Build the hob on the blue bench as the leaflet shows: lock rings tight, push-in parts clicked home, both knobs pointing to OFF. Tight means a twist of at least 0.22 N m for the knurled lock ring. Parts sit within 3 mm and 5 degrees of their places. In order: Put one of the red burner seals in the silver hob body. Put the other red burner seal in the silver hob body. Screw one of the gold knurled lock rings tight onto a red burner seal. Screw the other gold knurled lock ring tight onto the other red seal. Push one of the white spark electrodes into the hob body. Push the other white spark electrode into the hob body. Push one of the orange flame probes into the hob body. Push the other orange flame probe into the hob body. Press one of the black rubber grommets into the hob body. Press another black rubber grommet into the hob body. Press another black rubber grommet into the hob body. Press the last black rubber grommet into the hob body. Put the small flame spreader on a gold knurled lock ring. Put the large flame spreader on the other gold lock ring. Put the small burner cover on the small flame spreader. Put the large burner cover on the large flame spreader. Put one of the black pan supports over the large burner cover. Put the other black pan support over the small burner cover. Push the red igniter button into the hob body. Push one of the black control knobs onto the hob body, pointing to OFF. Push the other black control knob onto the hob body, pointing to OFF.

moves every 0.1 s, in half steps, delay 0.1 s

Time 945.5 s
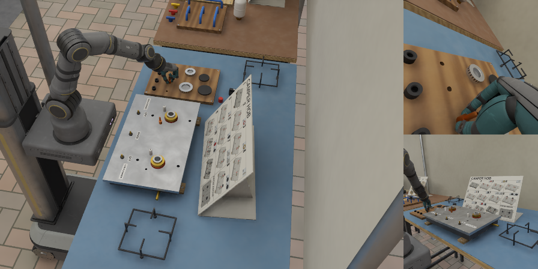C549 R473805585500600501591500542002t513527604i515546605m505537559e401717527

Rm500500497
hold
hold
R498496499m500500498
R498494499
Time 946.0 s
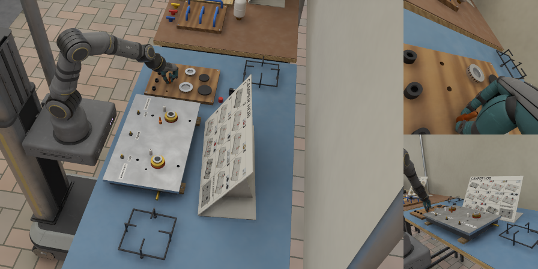C549 R473805585499600501591500542002t512527604i515546605m505537555e400717527

R498490499
R501488498t502510497m500501498
R501482498
R501480498
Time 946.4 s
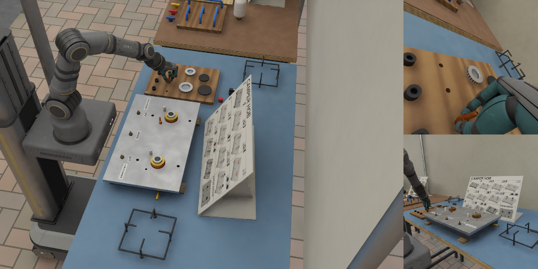C549 R473803585500600501591500542003t513527604i515546605m505538553e399716527

R500484497
hold
hold
hold
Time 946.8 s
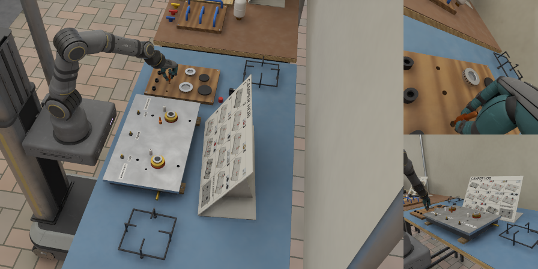C549 R473801585500600501591500542003t513527604i515546605m505538553e398716527

R501488498
R500472497
R499450489
R496436476500504500500
R490438456499508502500
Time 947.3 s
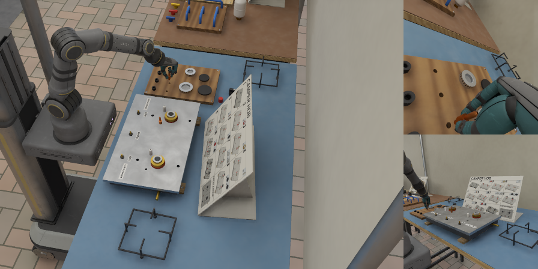C549 R473795584500600501591500542003t513527604i515546605m505538553e392715528

R484446438499512502500
R480450424499514502500
R480448417500516500500
R480450411500516500500
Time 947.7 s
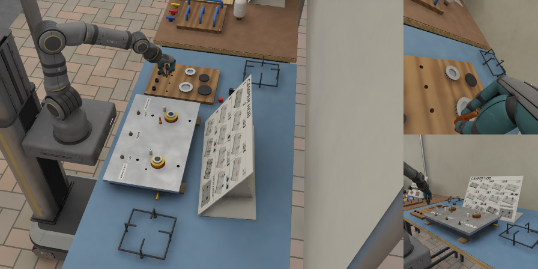C549 R470785573499600500594501534003t513527604i515546605m505538553e374714536

R479456405500516500500
R479468403500520500500
R479482400500522500500
R481494397499526502500
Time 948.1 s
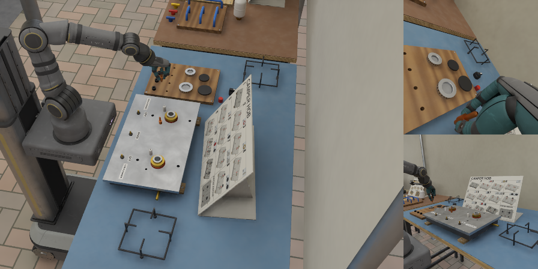C549 R466778556501600500597499524003t513527604i515546605m505538553e363717539

R484500396500526503500
R483502398500526503500
R481500400499526502500
R481498400499526502500
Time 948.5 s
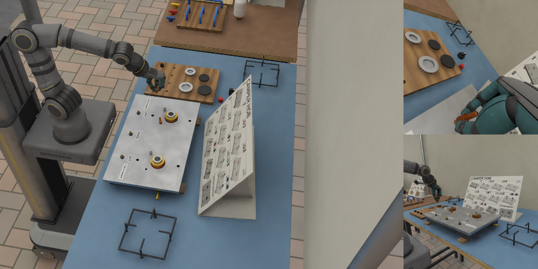C549 R462777538500600501600500508003t513527604i515546605m505538553e359718540

R480498398499526502500
R482498395499524502500
R482500395499524502500t503510497
R485500395500526500500e515498507
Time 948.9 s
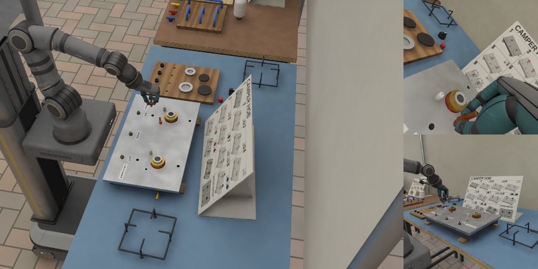C549 R458777517500600501600500490003t513527604i515546605m505538553e359719541

R484500396500526500500e518496507
R486500398497526500500
R484500399497524500500
R484498399497524500500
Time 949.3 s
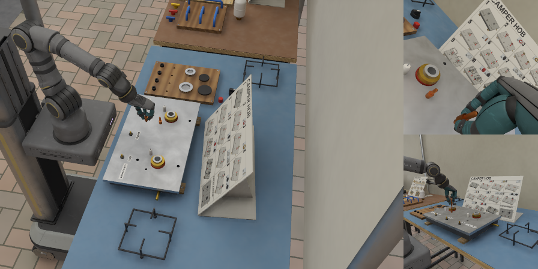C549 R456777500500600501597500476003t514527604i515546605m505538553e362718541

R484498399500526500500
R489500400500526500500
R496506401500524500500
R512516404499520502500
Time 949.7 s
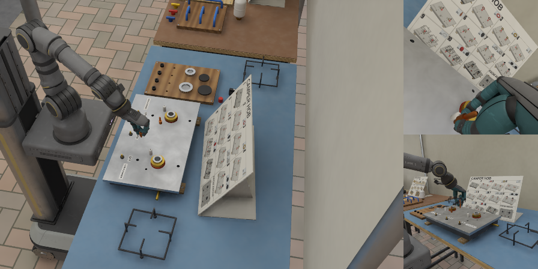C549 R453777482500600501592500461003t514527604i515546605m505538553e369715537

R526526408499518502500
R528542425497514500500
R523554447498510499500
R513552472
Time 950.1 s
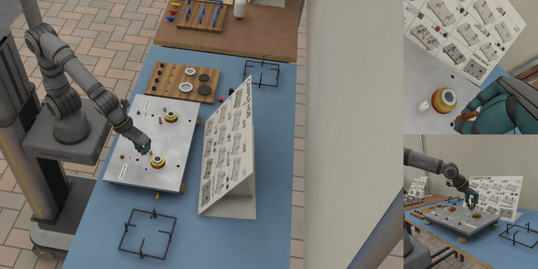C549 R456782467499600501587501452003t514527604i515546605m505538553e378713527

R506540489
R501522498
Rt500510497
hold
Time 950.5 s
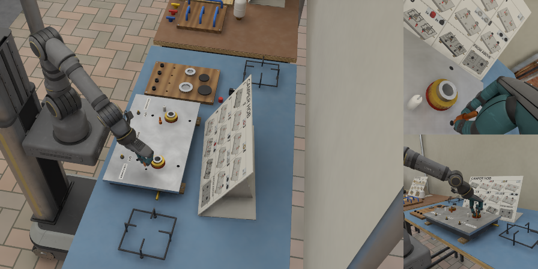C549 R457789464500600500587500450003t514527604i515546605m505538553e380713525

hold
R501502498
R501504498497500497500
R503506497494500495500
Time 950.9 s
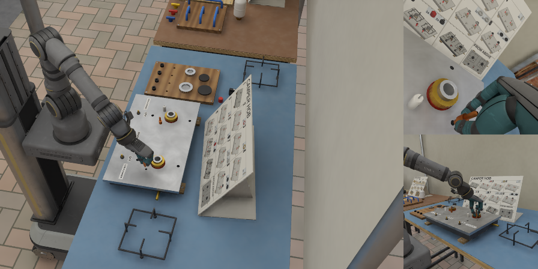C549 R457789464500600500587500450003t514527604i515546605m505538553e380713525

R503506497494500495500
R503506497495500496500
R503506497497500497500
R501506498
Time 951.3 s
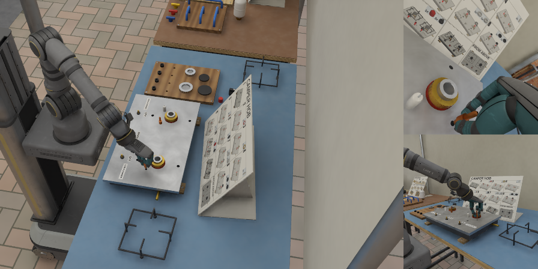C549 R458791464503600497587496450003t514527604i515546605m505538553e380713525

R501506498
R501506498
R501506498
R501506498
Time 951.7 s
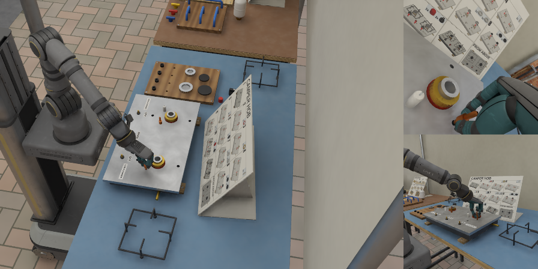C549 R458792464503600496587495450002t514527604i515546605m505538553e380713525

R501506498
R501508498
R501508498
hold
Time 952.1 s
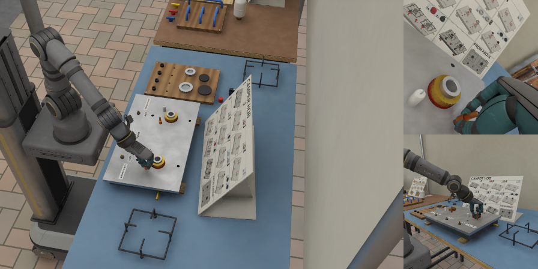C549 R458793464503600496587495451002t514527604i515546605m505538553e381713524

R501498498
hold
hold
hold
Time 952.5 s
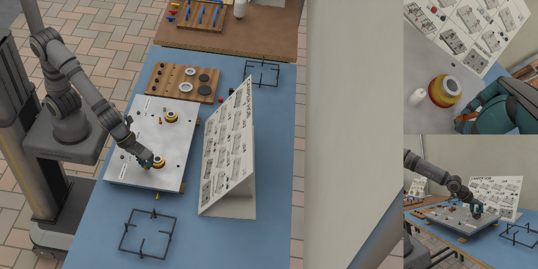C549 R458793463503600496587495451002t514527604i515546605m505538553e381713524

hold
hold
R503500500t501511497i501489496
R503504500i501488495
R502508501
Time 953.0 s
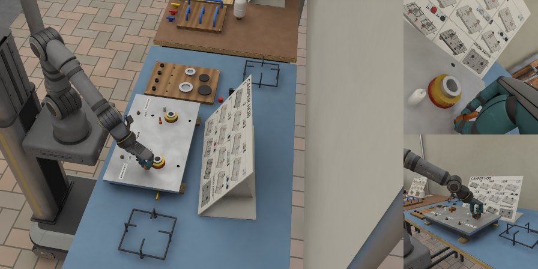C549 R458793464503600496587495450002t513527604i514546605m505538553e381713524

R500512500t501512496
R500514500i502489496
R501510498
hold
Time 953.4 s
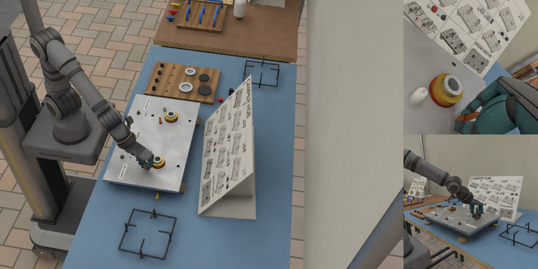C549 R458794464504600496587495450002t513527604i515546605m505538553e381713524

hold
R500508500
hold
R501508498
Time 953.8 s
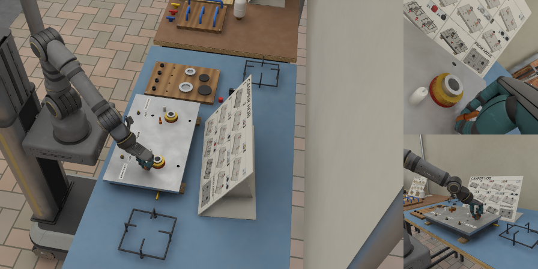C549 R458794464504600496587495450002t513527604i515546606m505538553e381713524

R501508498
hold
hold
R501508498
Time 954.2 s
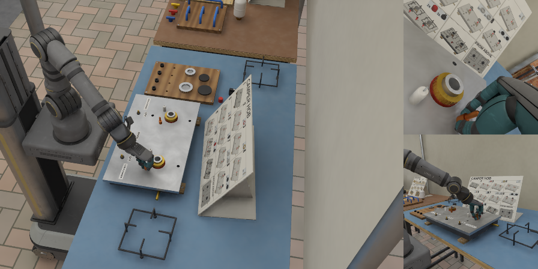C549 R458794463504600496587495450002t513527604i515546606m505538553e381713524

hold
hold
R500508500
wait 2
R503506500
R503502500t502510497i501489495
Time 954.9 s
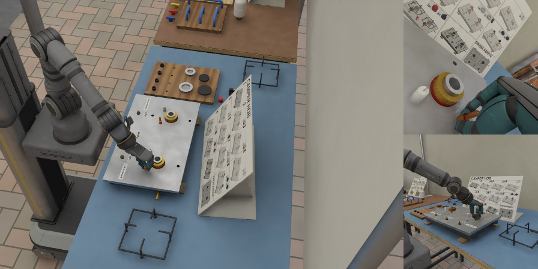C549 R458794464504600496587495450002t513527604i515546606m505538553e381713524

R503498500
hold
R500496500
hold
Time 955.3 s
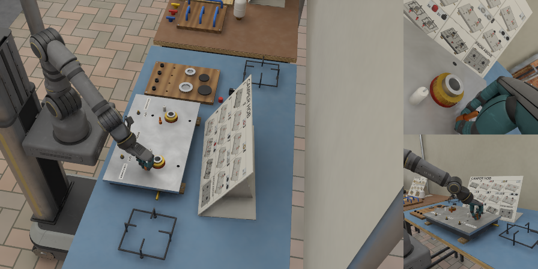C549 R458794464503600496587495451002t514527604i515545605m505538553e381714524

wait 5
Rt501505499i500495498
R501498498t500501500i500499500
Rt500499500i500501500
Rt500499500i500502500
Rt500498500i500502500
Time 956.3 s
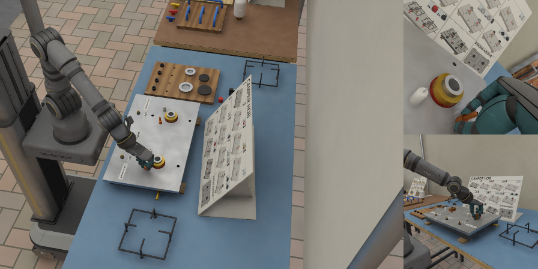C549 R458794464503600496587495451006t513524605i515548605m505538553e381713524

Rt500498500i500503500
Rt500493500i499510500m500498503
Rt500494500m500500505
R500494500t500497500m500500506
R500482500502500501500t500501500i499503500m500500505
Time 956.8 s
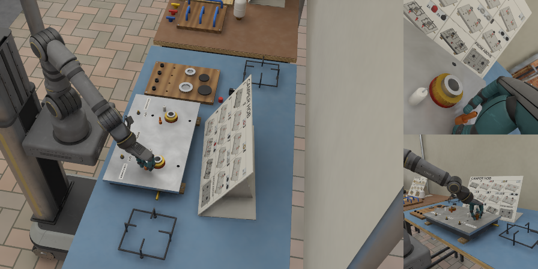C549 R458794464503600496587495451015t513519605i514556605m505537556e381713524

R502462501505500504500m500500504
R502436504506500505500t499501500m500500502
R495426519508498506500m500500502
R482438547505490504500
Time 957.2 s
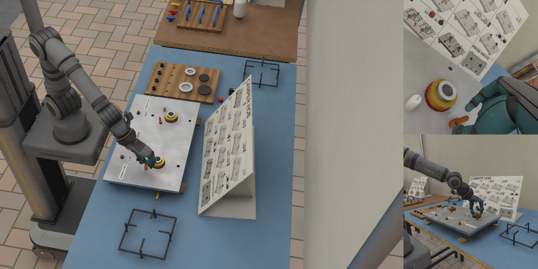C549 R458786464501600499587498450015t513520605i513558605m505537561e379713527

R473462574503482503500
R468480593502478501500m500500501
R475490603502476501500
R490494610502472501500
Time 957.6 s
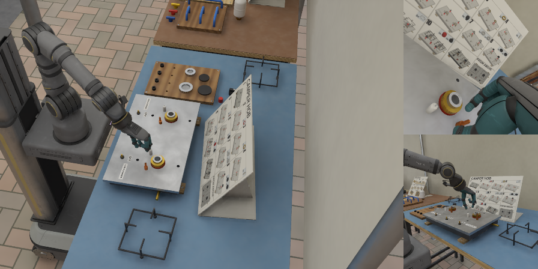C549 R452778480500600500592500461015t512520605i513558605m505537562e368715536

R506496616500470500500
R512498618502468501500
R512500618502470501500
R512504618502470501500
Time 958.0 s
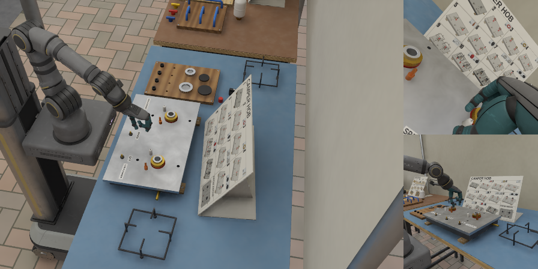C549 R453778499500600500597500477015t512520605i513558605m505537562e359718541

R513506617501470498500e474512507
R513504617503468500500
R513504617502468501500
R515504618502470501500
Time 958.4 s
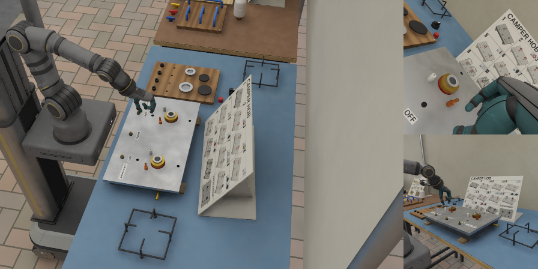C549 R455778521500600500600500496015t512520605i513558605m505537562e355720541

R516504616501470498500
R517502615503470500500
R517504612503470500500i499501500
R514512612503470500500
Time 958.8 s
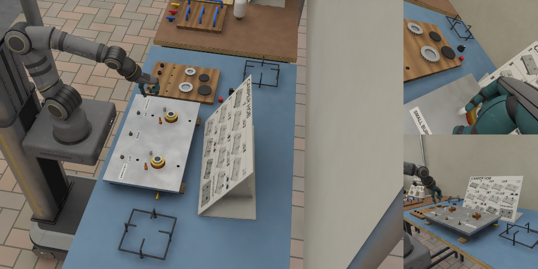C549 R458779542499600500599501515015t512520605i513558605m505537562e356719539

R507524609501472498500t500499500
R498540604501474498500i500501500
R491552599503476500500t500498500i500502500
R488560594502476501500e537488496
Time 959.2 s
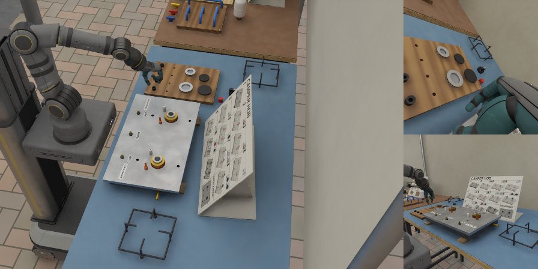C549 R458784562500600499595500532016t512519605i513559605m505537562e361717537

R489570579502480501500
R494582552
R497582526503494500500
R500564510
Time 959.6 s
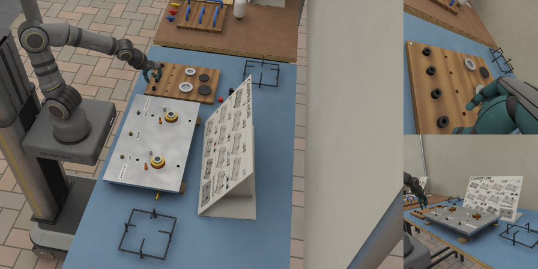C549 R457797575499600499591501541018t512518605i512561605m505537562e370715536

R500540503501498498500
R501518498
hold
hold
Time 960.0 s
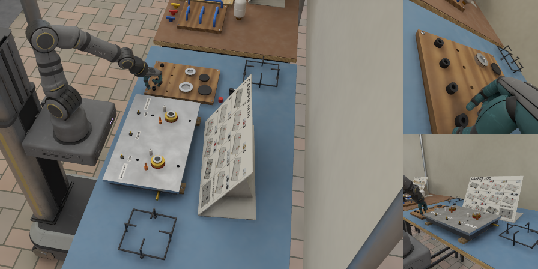C549 R456804576500600500591500542018t512518605i512561605m505537562e374714536

hold
R504502498
R504504498t500502500i500499500
R504504498t501506499i501494499m500500499
R503504497t500501500i500499500m499500500
